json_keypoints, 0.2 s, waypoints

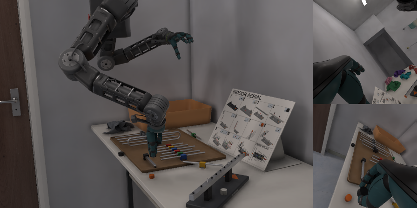R 114 -410 107, -1 -1 -100, 10 99 -1, 16, tips 15 30 124, 24 62 126, 6 62 125, -10 40 62. L 359 122 459, 25 -66 -71, -24 67 -70, 96, tips 15 12 123, 21 -106 124, 4 -106 125, -13 -107 122. Base. Camera -70 -1809 579, 14 97 -20, 99 -15 -4
{"right": {"points": [114.5, -409.3, 226.6, 111.7, -428.0, 106.7, 115.4, -391.8, 106.5], "thumb": [15.0, 30.2, 123.8], "index": [23.9, 61.5, 125.6], "middle": [5.6, 61.8, 124.9], "ring": [-9.9, 40.0, 62.4]}, "left": {"points": [329.3, 200.7, 544.1, 344.6, 160.2, 418.0, 372.9, 82.8, 499.7], "thumb": [15.1, 12.0, 123.1], "index": [21.1, -105.7, 124.2], "middle": [4.0, -106.2, 125.3], "ring": [-12.5, -106.9, 121.5]}, "base": [0.0, 0.0, 0.000]}

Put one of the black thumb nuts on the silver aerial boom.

{"right": {"points": [146.1, -468.3, 240.7, 141.3, -478.7, 120.8, 148.6, -458.5, 120.7], "thumb": [16.5, 44.7, 119.8], "index": [22.5, 52.5, 123.0], "middle": [5.5, 55.3, 122.3], "ring": [-9.9, 40.0, 60.3]}, "left": {"points": [329.4, 200.6, 544.2, 344.7, 160.2, 418.1, 372.9, 82.8, 499.8]}, "base": [0.0, 0.1, 0.000]}
